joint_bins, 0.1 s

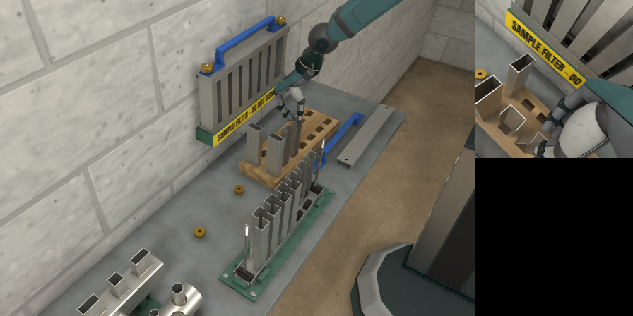R joints 71 48 89 23 18, 279 -561 169, 9 32 -94, 6 -95 -31, 12, tips 15 23 125, 21 50 123, 5 50 122. Torso joints 803. Base. Camera 1114 -152 844, -60 -43 -67, -58 81 0

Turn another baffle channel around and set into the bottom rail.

128 130 128 126 128 30 128 128 128 128 128 128 128 128 128 128 128 128 128
